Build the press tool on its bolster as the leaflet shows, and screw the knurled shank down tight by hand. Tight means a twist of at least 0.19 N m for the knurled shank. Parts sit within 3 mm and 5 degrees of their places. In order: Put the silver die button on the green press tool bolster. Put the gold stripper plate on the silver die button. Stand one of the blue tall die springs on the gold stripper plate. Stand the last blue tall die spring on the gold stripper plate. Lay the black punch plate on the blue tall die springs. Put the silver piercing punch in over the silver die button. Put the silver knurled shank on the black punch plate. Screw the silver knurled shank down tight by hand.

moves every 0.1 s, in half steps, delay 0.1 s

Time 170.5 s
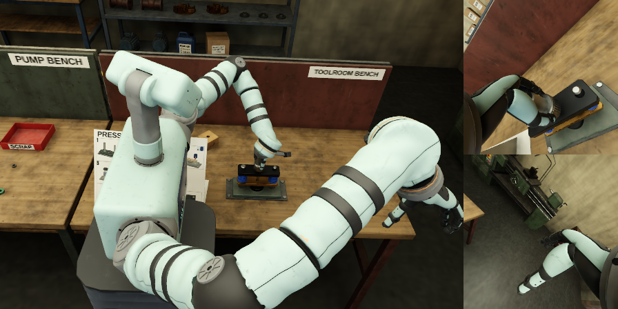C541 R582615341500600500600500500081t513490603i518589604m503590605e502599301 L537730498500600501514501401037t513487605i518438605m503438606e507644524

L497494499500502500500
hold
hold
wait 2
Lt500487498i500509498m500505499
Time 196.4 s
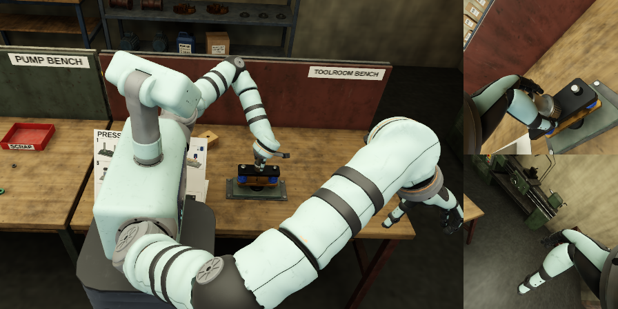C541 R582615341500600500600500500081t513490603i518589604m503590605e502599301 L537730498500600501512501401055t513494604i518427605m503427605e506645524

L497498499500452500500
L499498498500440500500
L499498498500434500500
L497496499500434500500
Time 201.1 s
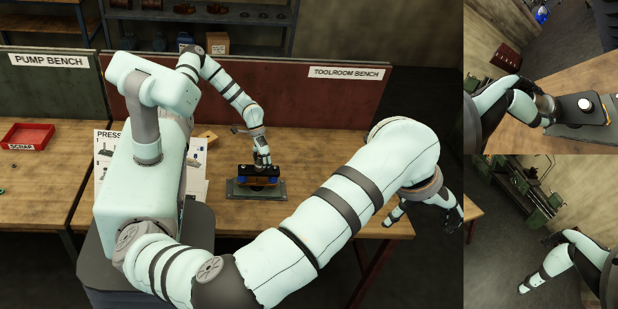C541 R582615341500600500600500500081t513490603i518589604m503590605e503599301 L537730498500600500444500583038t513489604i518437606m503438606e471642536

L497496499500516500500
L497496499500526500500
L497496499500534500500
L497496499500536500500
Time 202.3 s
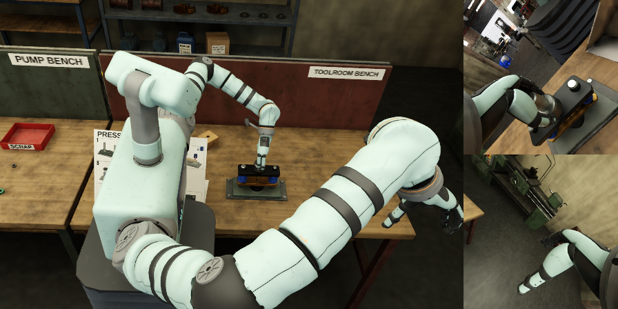C541 R582615341500600500600500500081t513490603i518589604m503590605e502599301 L537730498500600500510500599038t513488605i517437606m503438606e480653536

L498498501500536500500
L498496501502536499500t499486498i500510498
L498496501502536499500
L498498501501538502500
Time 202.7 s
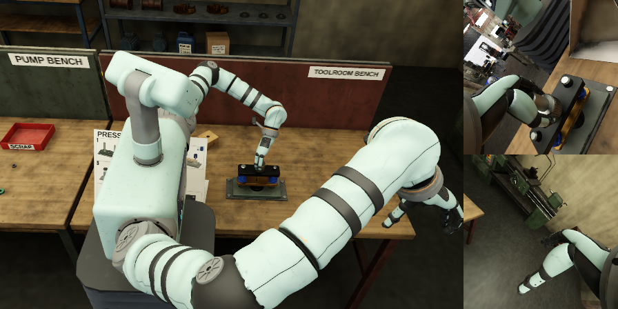C541 R582615341500600500600500500081t513490603i518589604m503590605e502599301 L537730498500600500537500593038t513488604i518437605m503438605e485656535

L500496500501538502500
L498496501502536499500
L498498501502536499500
L498496501500536500500
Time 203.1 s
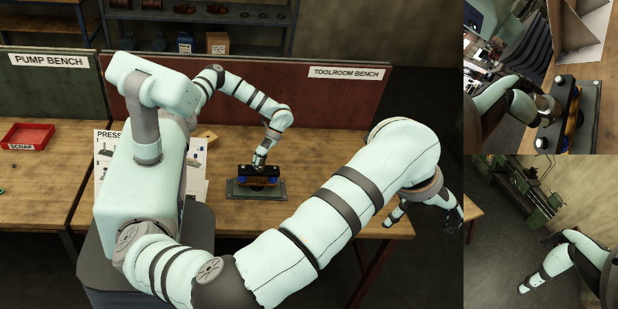C541 R582615341500600500600500500081t513490603i518589604m503590605e502599301 L537730498500600500562500578038t512488604i518437605m503438605e490658533

L500496500500536500500
L500498500502530499500
L498496501502520499500
L497496499500510500500
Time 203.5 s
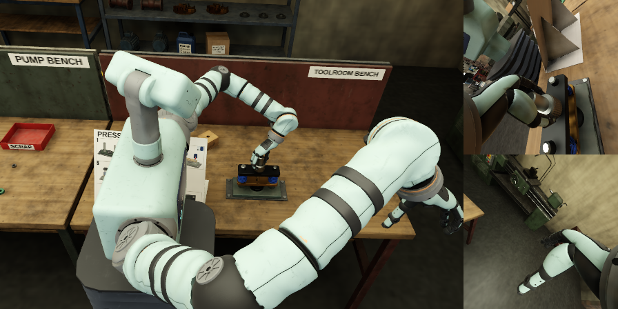C541 R582615341500600500600500500081t513490603i518589604m503590605e502599301 L537730498500600500580500560038t512487604i518437605m503438605e495659531

hold
hold
Lt501487498i499511498m501507498
L498496501502502499500
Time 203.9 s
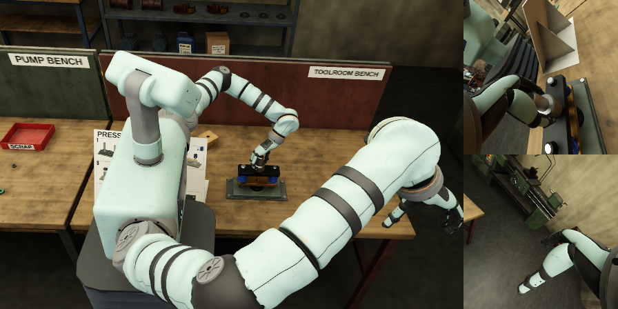C541 R582615341500600500600500500081t513490603i518589604m503590605e502599301 L537730498500600500583500556038t512487604i518437605m503438605e495659531

L500496500502508499500
L500496500500516500500
L498496501500524500500
L498496501500532500500
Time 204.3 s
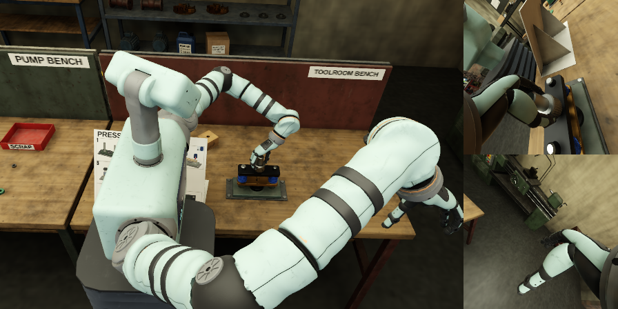C541 R581615341500600500600500500081t513490603i518589604m503590605e502599301 L536730498500600500587500548038t512488604i518437605m503438605e496659530

L498496501500536500500
L498496501500536500500
L498498501502536499500
L498498501502536499500
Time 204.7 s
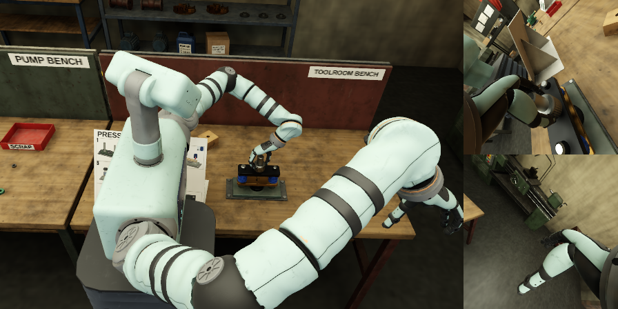C541 R582615341500600500600500500081t513490603i518589604m503590605e502599301 L536730498500600500597500523038t512488604i518437605m503438605e500658529

L500496500500536500500
L500496500500534500500
L500496500500534500500
L500496500500536500500
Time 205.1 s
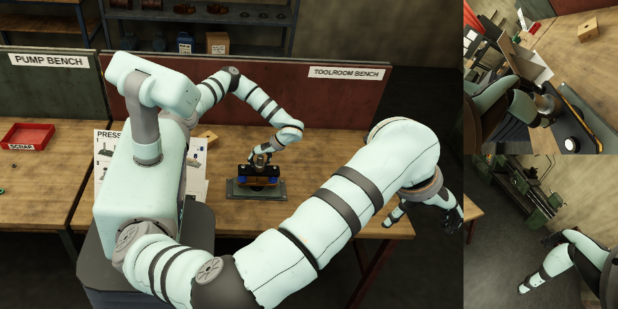C541 R581615341500600500600500500081t513490603i518589604m503590605e502599301 L536730498500600500600500497038t512488604i518437605m503438605e503656527

L500496500500536500500
L500496500502536499500
L500496500502536499500
L502498499500536500500
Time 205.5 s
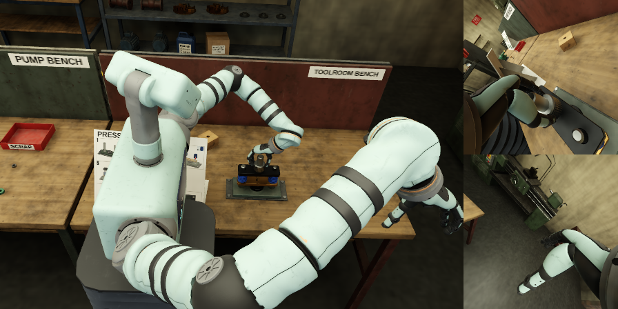C541 R582615341500600500600500500081t513490603i518589604m503590605e502599301 L536730498500600501595500469038t512488604i518437605m503438605e506654525

L500498500500536500500
L500496500499536498500
L500496500500536500500
L502496499500536500500
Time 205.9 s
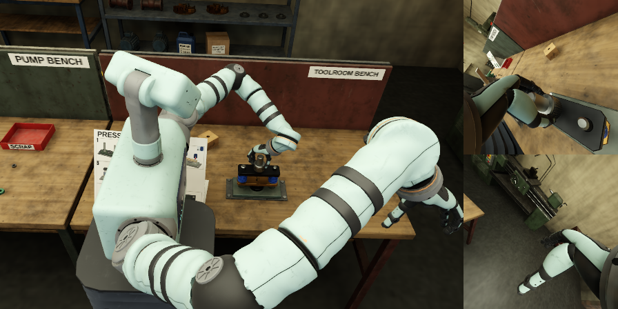C541 R582615341500600500600500500081t513490603i518589604m503590605e502599301 L536730498500600500583500445038t512488604i518437605m503438605e507652524

L502496499500534500500
L502496499499536498500t502487498
L502496499499536498500
L502496499502536499500
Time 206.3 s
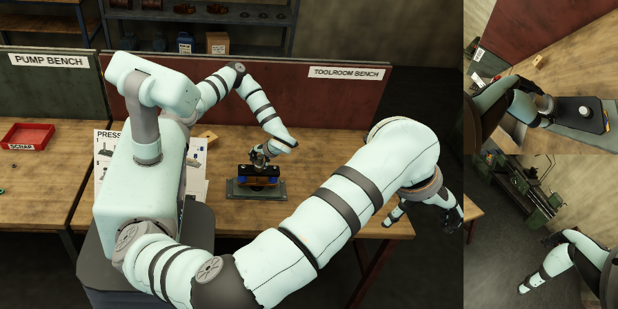C541 R581615341500600500600500500081t513490603i518589604m503590605e503599301 L537730498500600500565500424038t512488604i517437605m503438605e508650524

L504496498502536499500
L504496498500536500500
L502496499500536500500
L502496499500536500500
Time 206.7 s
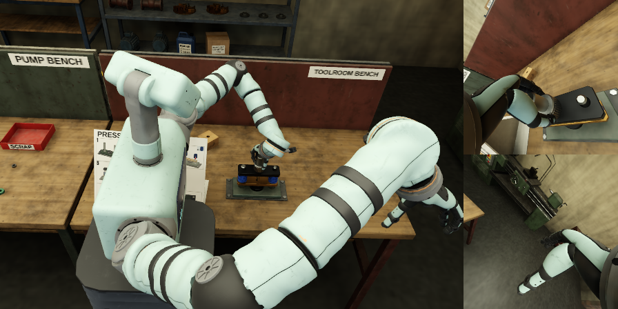C541 R581615341500600500600500500081t513490603i518589604m503590605e503599301 L537730498500600501542501409038t512488604i517437605m503438605e508648524

L504496498499536498500
L501494497499534498500
L501494497500528500500
L501496497500520500500
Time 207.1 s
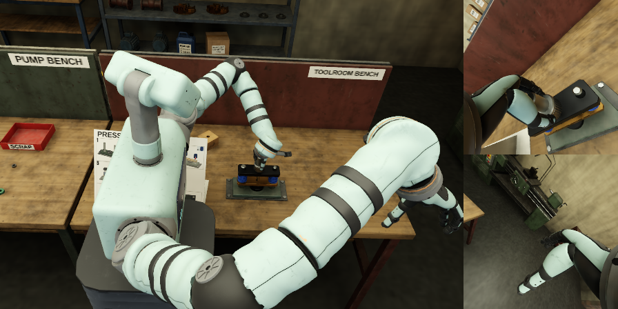C541 R581615341500600500600500500081t513490603i518589604m503590605e503599301 L537730498500600501517501401038t512488604i517437605m503438605e507646524

hold
L501494497499504498500
hold
L501496497500500500500
